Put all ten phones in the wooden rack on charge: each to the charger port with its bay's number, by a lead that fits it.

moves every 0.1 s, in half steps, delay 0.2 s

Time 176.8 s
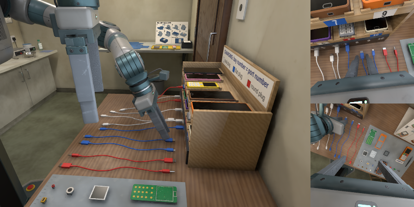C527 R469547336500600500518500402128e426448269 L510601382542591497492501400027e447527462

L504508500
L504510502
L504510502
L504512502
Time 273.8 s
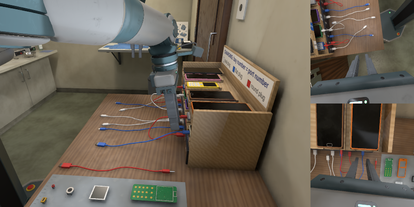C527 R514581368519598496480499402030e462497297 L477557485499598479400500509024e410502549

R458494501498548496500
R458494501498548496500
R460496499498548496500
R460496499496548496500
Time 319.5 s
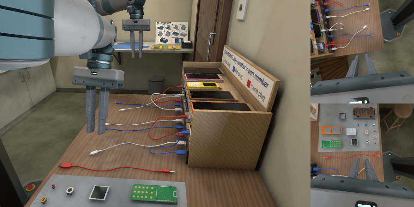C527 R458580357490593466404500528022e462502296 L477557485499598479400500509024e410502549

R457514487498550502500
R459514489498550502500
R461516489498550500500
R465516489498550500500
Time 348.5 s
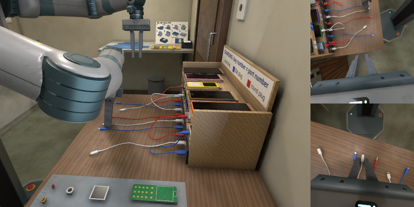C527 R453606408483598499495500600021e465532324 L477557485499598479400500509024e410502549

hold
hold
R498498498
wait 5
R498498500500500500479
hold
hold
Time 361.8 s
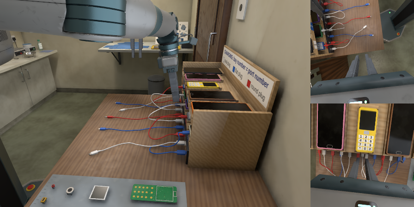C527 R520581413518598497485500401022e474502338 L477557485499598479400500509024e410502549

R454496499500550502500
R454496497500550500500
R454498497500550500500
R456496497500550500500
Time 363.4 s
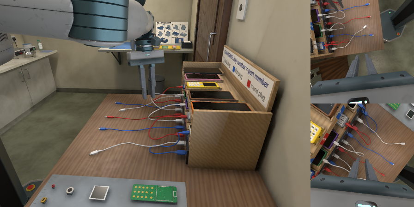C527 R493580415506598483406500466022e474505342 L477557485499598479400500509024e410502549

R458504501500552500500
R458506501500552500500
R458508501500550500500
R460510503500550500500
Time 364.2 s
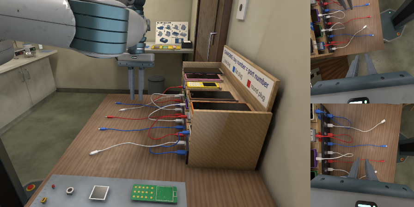C527 R481583416497598482402501520022e473510343 L477557485499598479400500509024e410502549

R462514501502550500500
R462514501500550500500
R464512503500550502500
R464514505500550502500
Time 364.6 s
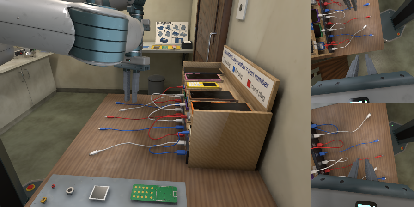C527 R475585416492599485411500546022e473513342 L477557485499598479400500509024e410502549

R465514505500550500500
R465516505500550500500
R464516505500550500500
R464518505500550500500
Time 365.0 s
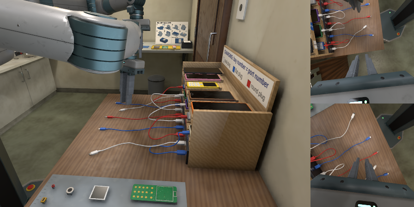C527 R470587418488598487427500568022e472517341 L477557485499598479400500509024e410502549

R465518505500550500500
R469520506500550500500
R469522506500550500500
R471524506500550500500
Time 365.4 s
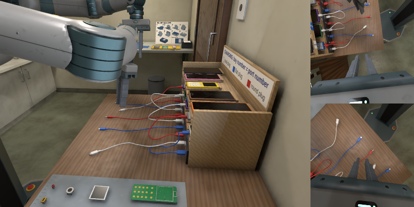C527 R465590419485598490447500585022e471521340 L477557485499598479400500509024e410502549

R469526506502550500500
R469530506502550500500
R470530504502550500500
R474530504500548500500e491526489
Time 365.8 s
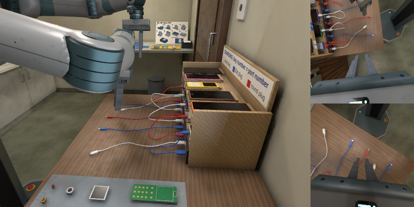C527 R460594420483598495472500596022e470525339 L477557485499598479400500509024e410502549

R478528504500544500500
R482522505500536500500
R486518503500528500500
hold
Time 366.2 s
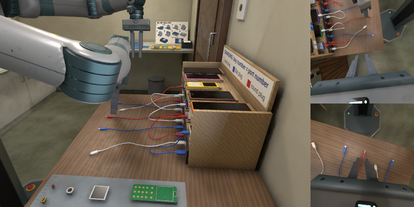C527 R457599421482598499497500600022e468530336 L477557485499598479400500509024e410502549

R494504500
hold
hold
hold
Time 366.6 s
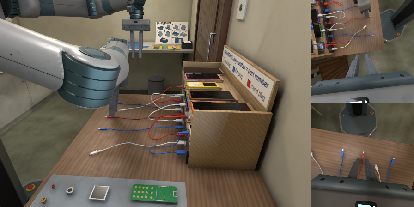C527 R455601421483598501507500600022e467532336 L477557485499598479400500509024e410502549

hold
R496500500
R492504499
R490508499500498500500
R490510499
R492512499
R494512498
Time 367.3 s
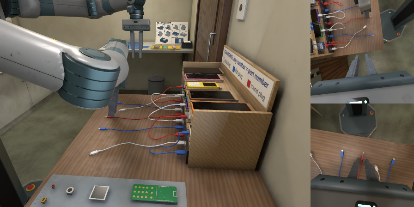C527 R455602422482598501507500600022e467532336 L477557485499598479400500509024e410502549

R494512498
R494512496
R496510498
hold
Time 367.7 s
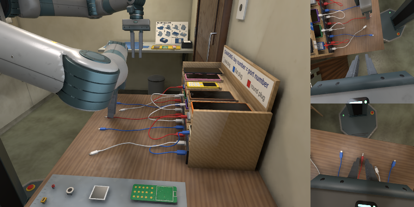C527 R454604422482598501506500600022e467534336 L477557485499598479400500509024e410502549

R498504498
R498502498
R498502498
R498502498
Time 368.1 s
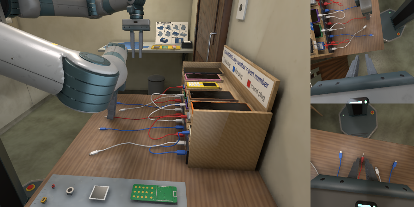C527 R453605422482598501506500600022e466535336 L477557485499598479400500509024e410502549

hold
R498502498
hold
hold
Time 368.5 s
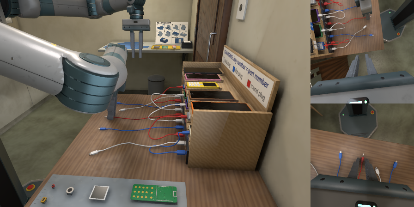C527 R453606422482598501506500600022e466535336 L477557485499598479400500509024e410502549

R498500498
hold
R498502498
hold
hold
R498498498
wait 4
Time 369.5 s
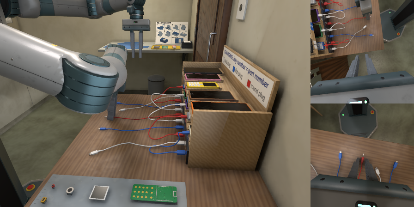C527 R453606422482598501506500600022e466535336 L477558485499598479400500509024e410502549

hold
R498498498500498500478
hold
hold
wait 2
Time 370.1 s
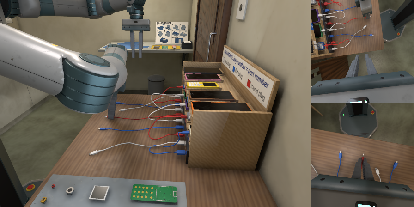C527 R453606422482598500505500600008e466535336 L477557485499598479400500509024e410502549

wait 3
R504484498502494500500
R508468499502488500500
R514452499502476500500
R516444497500466500500
R520442498500458500500
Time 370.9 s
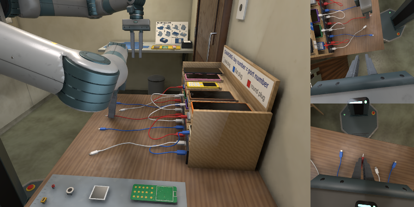C527 R454604422482598500502500600008e466534336 L477557485499598479400500509024e410502549

R522444496500454500500
R522446496500454500500
R522450496500452500500
R522452496500452500500
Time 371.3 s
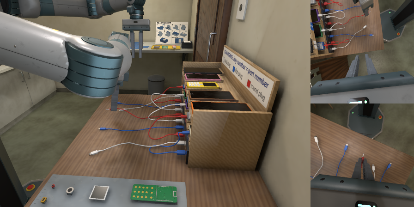C527 R457595421483598497480500598008e469528338 L477557485499598479400500509024e410502549

R524452496500450500500
R525454494500452500500
R527456494500452500500
R527458492500452500500
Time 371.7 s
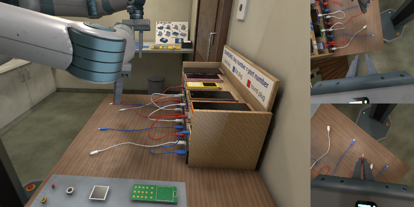C527 R461588421484598492455500589008e471521341 L477557485499598479400500509024e410502549

R529458492500450500500
R531458494500450500500
R533458494500450500500
R534458497500452500500
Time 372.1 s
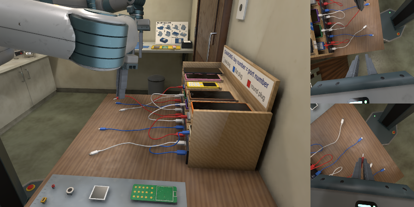C527 R466582420486598488433499575008e472516343 L477557485499598479400500509024e410502549

R534456497500452500500
R536456497500452500500
R536458497500450498500e505450510
R538462495500452498500e506438506
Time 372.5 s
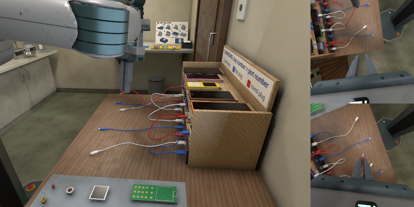C527 R471575420490598485416499555008e473510344 L477557485499598479400500509024e410502549

R538464495500450498500
R539466493500452500500
R540468495500452500500
R539474493500452500500
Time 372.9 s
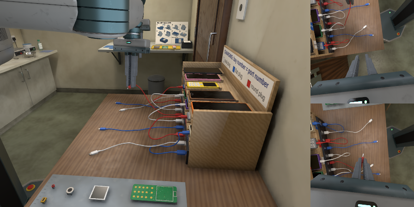C527 R477570420494598483405500531008e474502346 L477557485499598479400500509024e410501549

R539478493500450500500
R539484493500450500500
R539490493500450500500
R539494493500452498500
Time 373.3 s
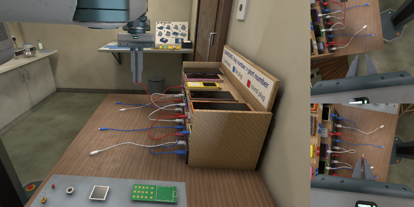C527 R483566419499598482400499505008e474498346 L477557485499598479400500509024e410501549

R537498493500452498500
R537500493500452498500
R535500493500452500500
R535500493500450500500
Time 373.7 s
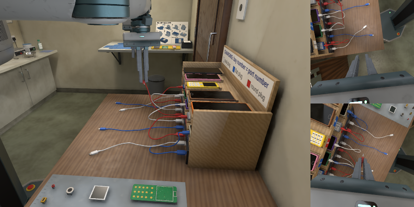C527 R490565418504598482402500478008e474496346 L477557485499598479400500509024e410501549

R535500491502450500500
R535500491502450500500
R533500490500452500500
R533500490500452500500
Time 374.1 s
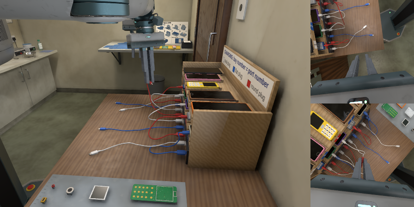C527 R495566417508598484412500453008e474495344 L477557485499598479400500509024e410501549

R535500493500452498500
R537500493500452500500
R537500493500450500500
R537498491500450500500
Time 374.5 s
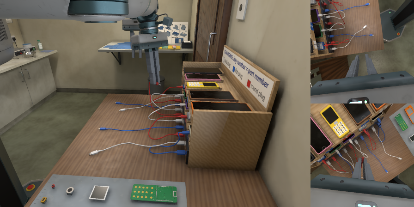C527 R501566416512598487427499432008e474495342 L477557485499598479400500509024e410501549

R539498491500450498500
R539498491502452498500
R539498493502452498500
R539500491502452500500
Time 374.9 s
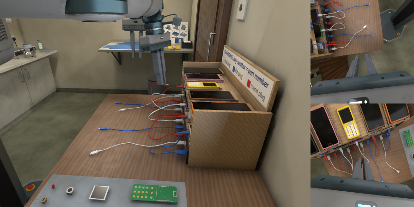C527 R507566415515598490447499415008e474494340 L477557485499598479400500509024e410501549

R539500491500452500500
R537500493500454500500
R535500495500458498500
R529500494502466498500
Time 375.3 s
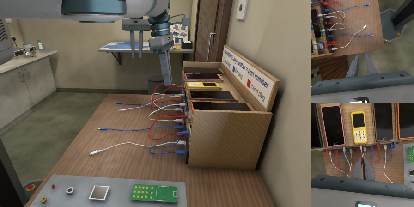C527 R513566414517598495471500404008e474495337 L477557485499598479400500509024e410501549

R525500494502472498500
R520500496
R518500495
R514500497
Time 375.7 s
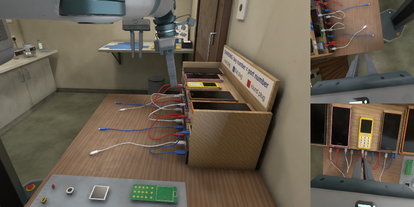C527 R518566414518598498489500401008e474495336 L477557485499598479400500509024e410501549

R510500497
hold
hold
hold
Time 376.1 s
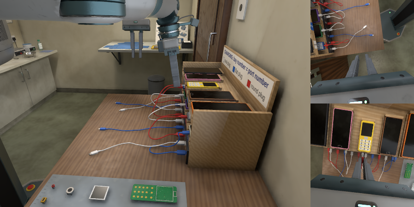C527 R520567413518598499492501400008e474495336 L477557485499598479400500509024e410501549

hold
R500498498
R502498496
hold
R502498496
R502498496
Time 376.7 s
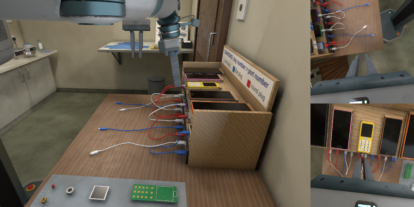C527 R521567413518598499492500400008e474495336 L477557485499598479400500509024e410501549

R502498498
R502498498
R502498498
R502498496
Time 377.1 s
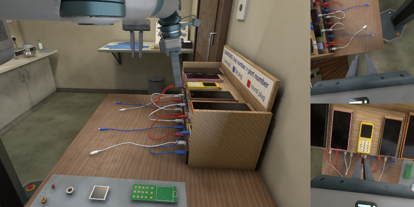C527 R522567413518598499492501400008e474495336 L477557485499598479400500509024e410501549

R502498498
R502498498
R502498498
hold
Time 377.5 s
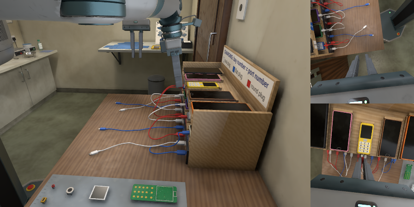C527 R522567413518598499492501400008e474495336 L477557485499598479400500509024e410501549

R502498498
hold
R502498498
R502498498
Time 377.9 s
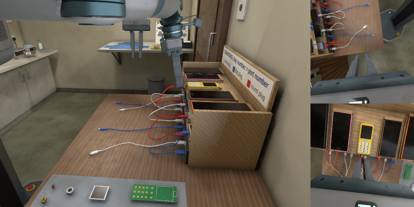C527 R523567413518598499492500400008e474495337 L477557485499598479400500509024e410501549

R502496498
R504496496
hold
R504498498
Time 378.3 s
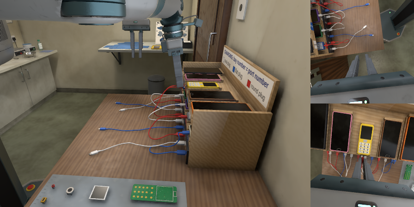C527 R523567413518598499492500400008e474495337 L477557485499598479400500509024e410501549

R504498498
R504498498
R504498498
R504498498
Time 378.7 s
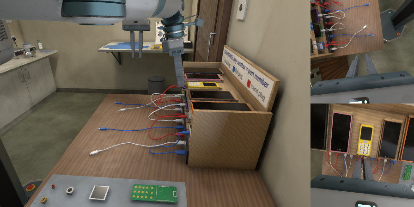C527 R524567413518598499492500400008e474495337 L477557485499598479400500509024e410501549

R504498496
R506498496
hold
R506498496
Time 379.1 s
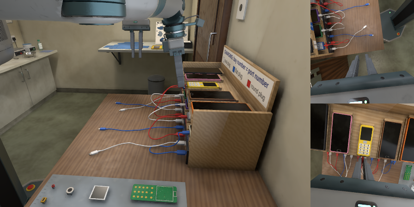C527 R524567413517598499492500400008e474496338 L477557485499598479400500509024e410501549

hold
R506496498
R508496497
hold
R508496497
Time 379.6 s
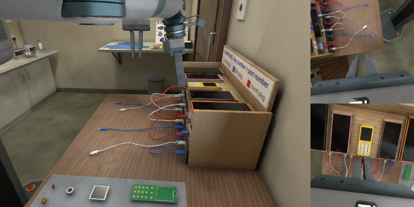C527 R525567413517599499492500400008e474496338 L477557485499598479400500509024e410501549

hold
R506496496
R506496496
R508498497500500498500
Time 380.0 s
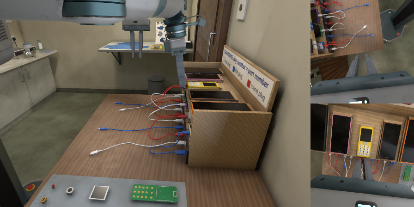C527 R525567413517599499492500400008e474496338 L477557485499598479400500509024e410502549

hold
R510498497
R512498497
R500500498500500500500
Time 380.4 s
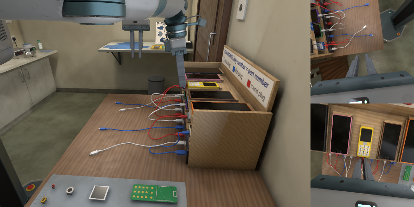C527 R526567413517599499492500400008e474496338 L477557485499598479400500508024e410501549

R500498498500500498500
hold
hold
hold
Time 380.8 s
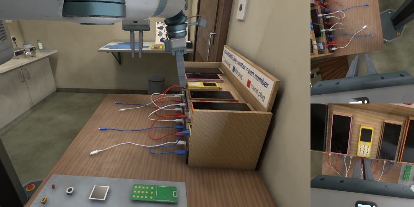C527 R526567413516599499492500400008e474496339 L477557485499598479400500509024e410502549

hold
R498496496
R496496498
R496496498500500498500
R494498498
hold
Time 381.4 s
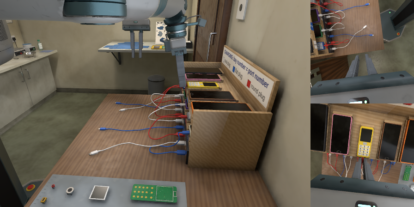C527 R525567413517599499492500400008e474495338 L477557485499598479400500509024e410501549

hold
hold
hold
hold
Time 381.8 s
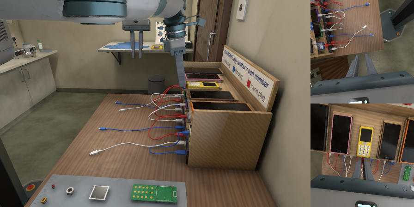C527 R525567413518598499492500400008e474495338 L477557485499598479400500509024e410501549

R496498498500500500515
R496498498500500500514
hold
hold
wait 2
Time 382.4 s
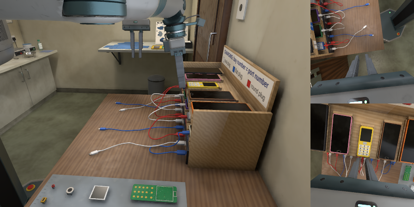C527 R525567413518598499492500400022e474495338 L477557485499598479400500509024e410501549

R486480501
R472462500500502500505
R460460497500514500500
R451474490500526500500
R449488486500538500497
